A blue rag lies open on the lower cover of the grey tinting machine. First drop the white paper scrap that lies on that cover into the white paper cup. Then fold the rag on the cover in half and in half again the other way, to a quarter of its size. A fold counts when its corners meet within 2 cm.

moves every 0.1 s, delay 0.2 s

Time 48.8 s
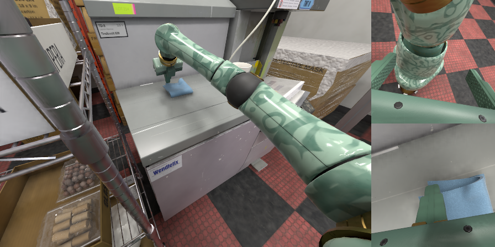C539 R480560404485584552592493538000e538538329 L432565176585553506512492401110e431499130

R491496486509496481500
R490497486510495478503
R493503489508497483500e488499496
R497510494505499491500
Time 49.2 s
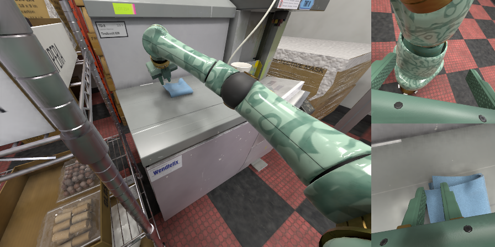C539 R477559400499580560587471540027e535537328 L432565176585553506512492401110e431499130

R500513498
R501512499500499499493
R502506500
R502501500500500500492
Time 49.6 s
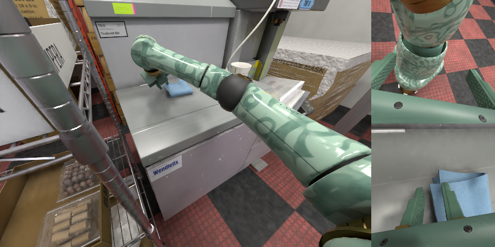C539 R476563397508576565582458540027e532538327 L432565176585553506512492401110e431499130

R502499500
R502500500500500500495
R502500501
R502499501500500500495
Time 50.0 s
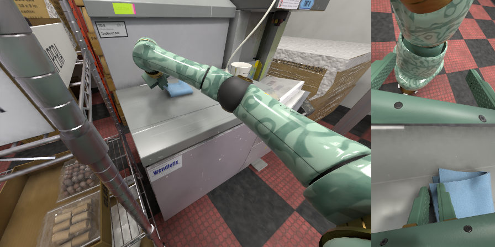C539 R477564398508576565581458540008e533539328 L432565176585553506512492401110e431499130

hold
R502499500
hold
R501499500
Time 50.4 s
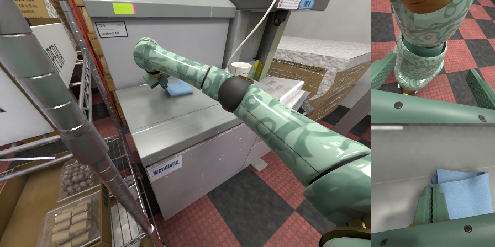C539 R477564398508576565581458540002e533539328 L432565176585553506512492401110e431499130

R501496501
R501493501
R501492501
R500492501
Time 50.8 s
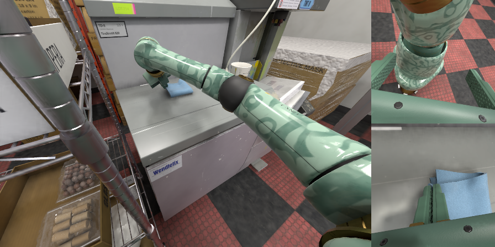C539 R478563399508576564581458540002e533539328 L432565176585553506512492401110e431499130

R500494501
hold
hold
hold
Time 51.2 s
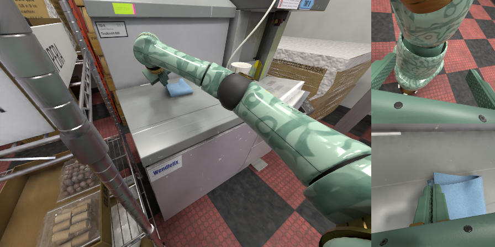C539 R478561399508576564581458540002e533538328 L432565176585553506512492401110e431499130

hold
hold
hold
hold
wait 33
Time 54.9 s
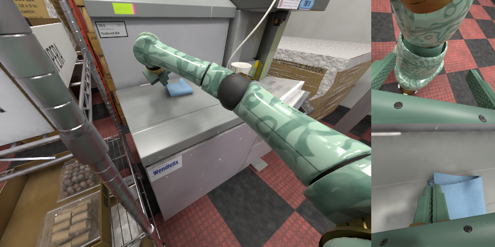C539 R478561399508576565581458540002e533538328 L432565176585553506512492401110e431499130

hold
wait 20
R502499502499502501500
R503499505499504501500
R503499507499505502500
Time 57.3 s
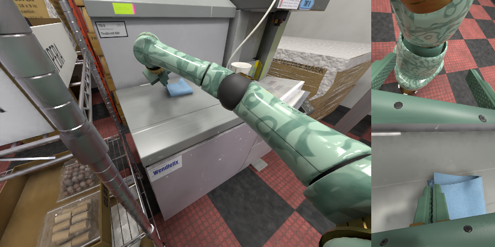C539 R478561399508576565581458540002e533538328 L432565176585553506512492401110e431499130

R503499508500505503500
R503499507500505503500
R503499506500504502500
hold
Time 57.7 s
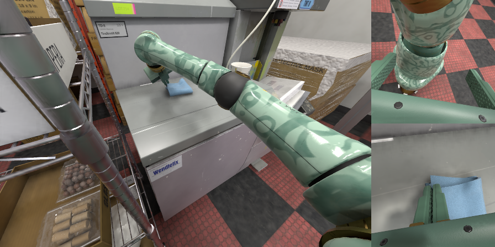C539 R479561402510577563586462535002e530536326 L432565176585553506512492401110e431499130

R501498501500501500500
hold
R500499499
hold
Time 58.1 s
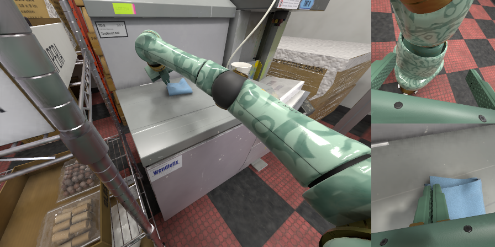C539 R479561404511578562587463532002e528536326 L432565176585553506512492401110e431499130

hold
hold
hold
hold
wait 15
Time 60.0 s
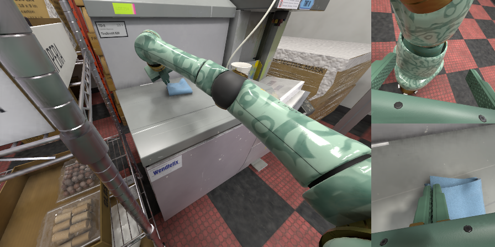C539 R479561403511578562587462532002e528535326 L432565176585553506512492401110e431499130

hold
hold
hold
hold
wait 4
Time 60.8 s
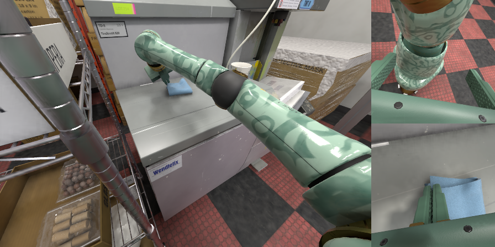C539 R479561403511578562587462532002e528535326 L432565176585553506512492401110e431499130

hold
hold
hold
hold
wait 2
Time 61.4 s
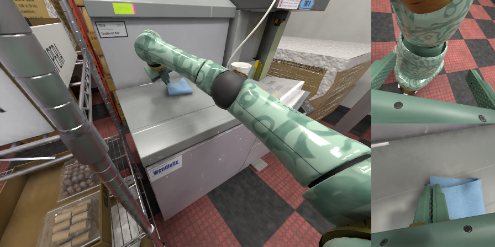C539 R479561403511578562587462532002e528535326 L432565176585553506512492401110e431499130

hold
hold
hold
hold
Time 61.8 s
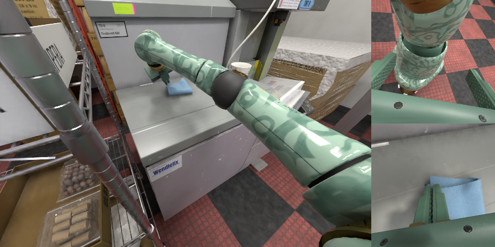C539 R479561403511578562587462532002e528535326 L432565176585553506512492401110e431499130

hold
hold
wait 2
R500500500500500500512
R499501499500500500528
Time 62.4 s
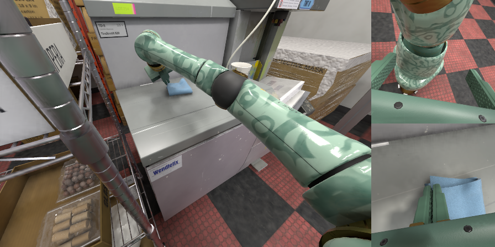C539 R479561403511578562587462532002e528535326 L432565176585553506512492401110e431499130

R497500498
R496498498500500500503
R498492498
R500486497500501501505
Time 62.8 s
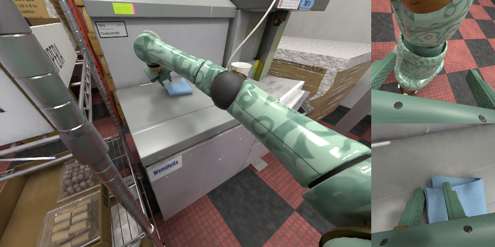C539 R479561403511578562587462532030e527536325 L432565176585553506512492401110e431499130

R504482496499503503500
R509482495498506505504
R515485495497509508500
R520489495496512510505
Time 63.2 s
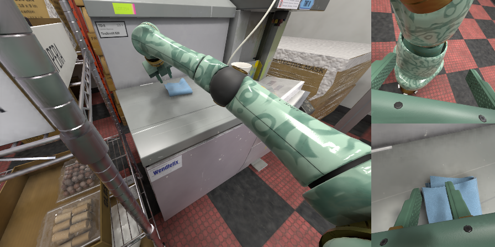C539 R479556402510579561589465530042e526533325 L432565176585553506512492401110e431499130

R522491495495514511500
R521491496495514511503
R518492496496512510500
R514494497497509508500
